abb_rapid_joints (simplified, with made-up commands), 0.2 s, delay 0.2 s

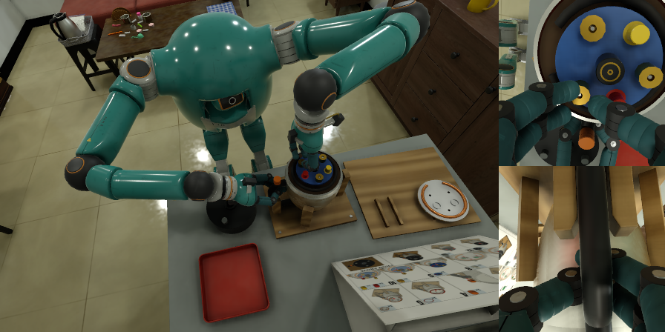R joints 101 54 -70 107 107 -34 -116, 486 98 131, 1 84 -54, -100 1 0, 0, tips 0 7 140, 12 3 143, -12 1 143. L joints 138 71 -87 105 -61 95 71, 460 163 234, -6 0 -100, 99 14 -6, 9, tips 0 13 143, 12 -10 144, -12 -16 146. Torso joints 376. Base. Camera 798 20 784, -54 1 -84, 19 97 -11
T_ROB_R: MoveAbsJ [101.0,53.8,-70.2,106.5,106.8,-34.0,-116.1], v10, fine, tool0;
T_ROB_R: g_MoveTo 0.0;
T_ROB_R: Set_thumb [0.0,7.4,140.0];
T_ROB_R: Set_index [11.5,3.3,142.8];
T_ROB_R: Set_middle [-11.5,1.5,142.9];
T_ROB_L: MoveAbsJ [138.0,70.7,-86.6,104.7,-61.0,94.5,71.3], v10, fine, tool0;
T_ROB_L: g_MoveTo 9.1;
T_ROB_L: Set_thumb [0.0,13.5,142.6];
T_ROB_L: Set_index [11.5,-9.8,144.2];
T_ROB_L: Set_middle [-11.5,-15.7,145.8];
Set_torso [375.8];
Set_base [0.0,0.0,0.0];

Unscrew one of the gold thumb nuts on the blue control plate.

T_ROB_R: MoveAbsJ [100.9,54.3,-69.9,106.8,107.2,-34.3,-116.5], v10, fine, tool0;
T_ROB_R: Set_thumb [0.0,33.3,117.0];
T_ROB_R: Set_index [11.5,-17.9,130.2];
T_ROB_R: Set_middle [-11.5,-19.9,130.1];
T_ROB_L: MoveAbsJ [135.9,69.2,-81.0,104.3,-62.9,99.9,25.1], v150, fine, tool0;
T_ROB_L: g_MoveTo 17.8;
T_ROB_L: Set_thumb [0.0,17.2,144.6];
T_ROB_L: Set_index [11.5,-17.1,146.3];
T_ROB_L: Set_middle [-11.5,-17.4,146.3];
Set_base [-0.1,0.2,0.0];
